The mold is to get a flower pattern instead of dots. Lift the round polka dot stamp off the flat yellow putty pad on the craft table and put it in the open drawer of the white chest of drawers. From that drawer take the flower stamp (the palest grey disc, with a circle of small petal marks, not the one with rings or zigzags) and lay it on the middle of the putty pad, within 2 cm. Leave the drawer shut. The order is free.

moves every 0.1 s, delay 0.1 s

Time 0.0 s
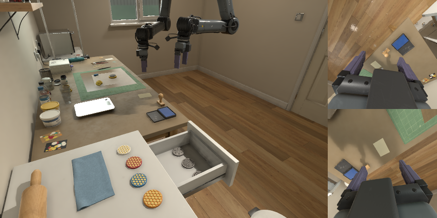C529 R467593544501600499497501600094e498531629 L523576509496600499451497413094e599527559

hold
R495499506500500501500
R487499514500500502500
R477498525500500503500
R469497534500500505500
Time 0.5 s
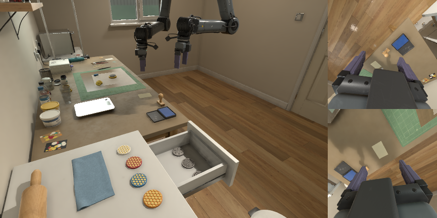C529 R461592550498600499496501600094e497532634 L523576509496600499451497413094e599527559

R465497539500501506500
R464497541500501506500
R464496540500500506500
R463496540501500506500
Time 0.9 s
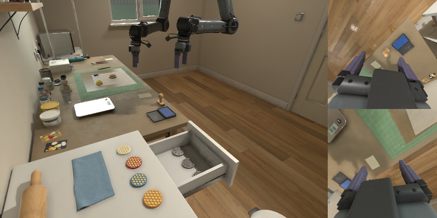C529 R445590567489599499497501600094e494534648 L523576509496600499451497413094e599527559

R463496540501500506500
R463496540500501506500
R464497541500501506500
R463496541500500506500
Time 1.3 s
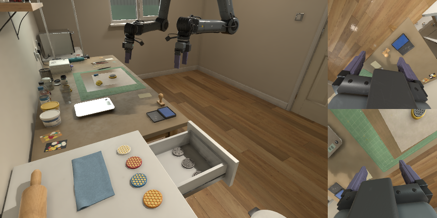C529 R429589585480598499498501600094e493534659 L523576509496600499451497413094e599527559

R463496541500500506500
R463496540500501506500
R464496540500501506500
R464495540500500506500
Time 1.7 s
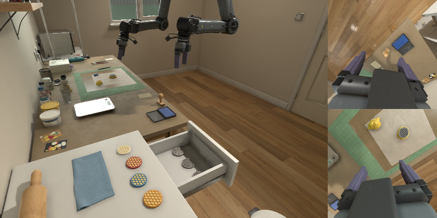C529 R412587603471596499498501600094e493533667 L523576509495600499451497413094e599527559

R464495541500500506500e494497514
R464496541501501506500e492496515
R464496540501501506500e493496512
R466497537500500505500e493496510
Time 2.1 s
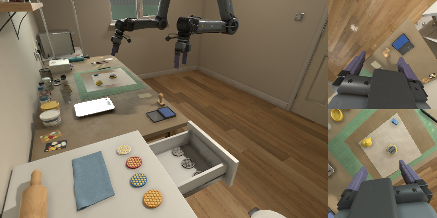C529 R396585621463593500499500600094e491532672 L523576509495600499451497413094e599527559

R472497531500500505500
R479497523500500504500
R488498513
hold
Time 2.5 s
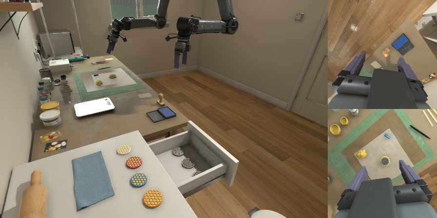C529 R387584632458591499499500600094e488531675 L523576509496600499451497413094e599527559

hold
hold
hold
R500502500 L500502500
R500506500e500506501 L500506500e500506500
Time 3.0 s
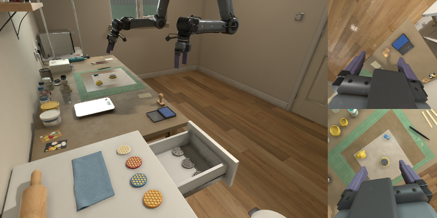C529 R387584632458591499499500600094e488531675 L523576509496600499451497413094e598527559

R500512500e500513501 L500512500e500513499
R500518500e501519500 L500518500e500519499
R500522500e500520501 L500522500e499520502
R500526500e500520502 L500525500e498521504
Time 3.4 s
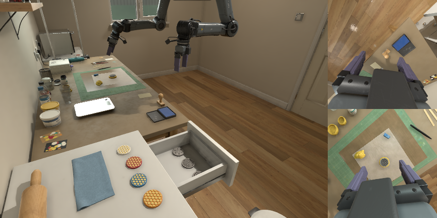C529 R387590632458591499499500600094e488538675 L523583509496600499451497413094e598534559

R500523500e500520501 L500523500e499520502
R500520500e501520500 L500520500e500520500
R500519500e501520500 L500520500e500520499
R500520501e500520501 L500521500e500520500
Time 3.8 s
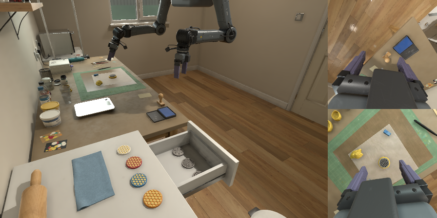C529 R387600632458591499499500600094e488547675 L523593509496600499451497413094e598543560

R500521501e500520501 L500520500e500520500
R500521500e500520500 L500520500e500520500
R500519499e501520500 L500518500e501520499
R500519500e500520500 L500520500e500520500
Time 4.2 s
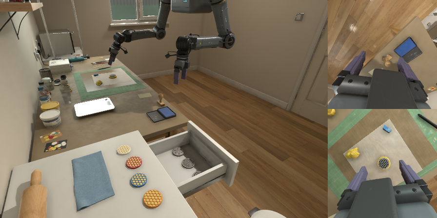C529 R387610632458591499499500600094e488556676 L523602509496600499451497413094e598552560

R500519500e500520500 L500520500e500520500
R500519500e500520500 L500520500e500520500
R500520500e500520500 L500519500e500520500
R500520500e501520500 L500519500e500520500
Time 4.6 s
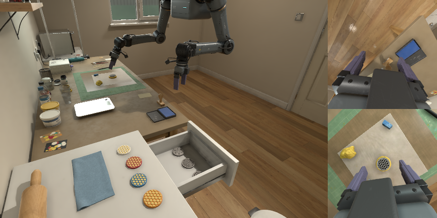C529 R387618632458591499499500600094e488564676 L523611509496600499451497413094e598561560

R500518500e501520500 L500518500e501520499
R500513500e501521499 L500514500e503520496
R500507500e501514499 L500508500e502513496
Re501504499
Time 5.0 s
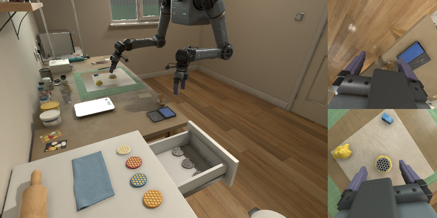C529 R387625632458591500499500600094e488571675 L523617509495600499451497413094e598567559

hold
hold
R500501500
L500500500
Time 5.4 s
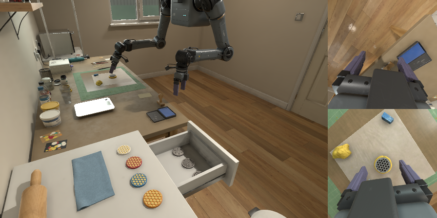C529 R387625632458591499499500600094e488572675 L523618509496600499451497413094e599568559

R499504500500500500481
R497510499
R495514499
R495515500
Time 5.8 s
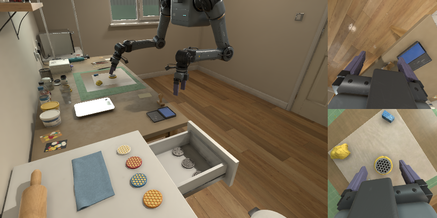C529 R385629631458591500499500600094e486572675 L523618509496600499451497413094e599568559

R497514500
R498512500
R498508500
hold
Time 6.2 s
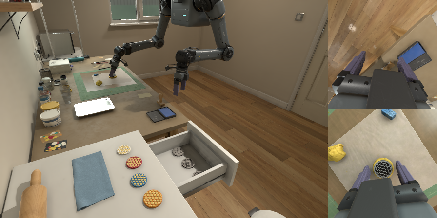C529 R384634631459591500499500600075e484571676 L523618509496600499451497413094e599568559

hold
R500500500500500500471
hold
hold
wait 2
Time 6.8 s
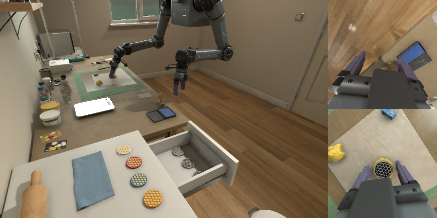C529 R384634631458591500499500600063e484571676 L523618509496600499451497413094e599568559

hold
hold
hold
R502490498
R504480495
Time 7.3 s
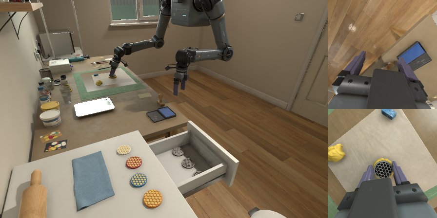C529 R384634631459591500499500600054e485571675 L523618509496600499451497413094e599568559

R511477487500499500500
R520479478500498500500
R527483470500498500500
R531485464500497500500
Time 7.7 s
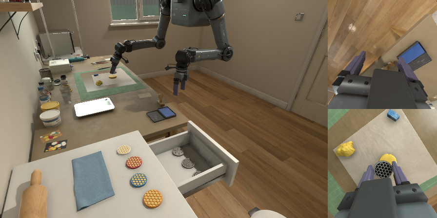C529 R391624624458591499497500600054e489573674 L523618509496600499451497413094e599568559

R532485462500496500500
R532486463500497500500
R532486463500497500500
R532485463500496500500
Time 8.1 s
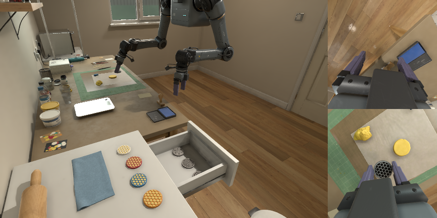C529 R405617608458591497492500600054e489572676 L523618509496600499451497413094e599568559

R532485462500496499500
R532486463500497499500
R532486462500497500500
R532485463500496500500
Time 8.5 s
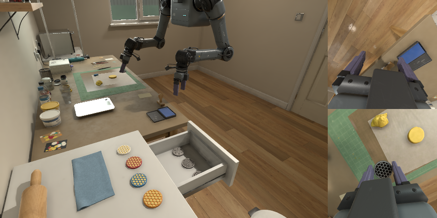C529 R420611591458591495487500599054e483571673 L523618509496600499451497413094e599568558

R532485463500496500500
R532486462500497499500
R530486464500497499500e492502473
R528487467500497500500e495502474
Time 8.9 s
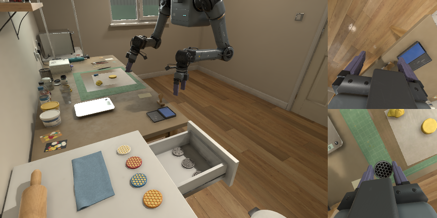C529 R434604575459591493482500598054e477571664 L523618509496600499451497413094e599568558

R522491475500498500500e496501479
R514494483
R507497491500499500500
hold
